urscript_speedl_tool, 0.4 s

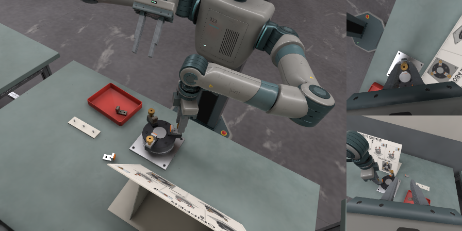R -44 449 624, -20 69 -69, -96 1 28, 44. L 109 658 492, 0 100 0, 12 0 -99, 33. Base. Camera 805, 10 77 63, 99 -12 0

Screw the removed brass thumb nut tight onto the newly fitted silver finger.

speedl(in_tool([0.000, 0.000, 0.000, 0.00, 0.00, 0.00]), a=5) # right
rq_move(168) # right
speedl(in_tool([0.002, -0.001, 0.000, 0.00, 0.00, -1.96]), a=5) # left
rq_move(190) # left
set_base([0.000, 0.000, 0.000])
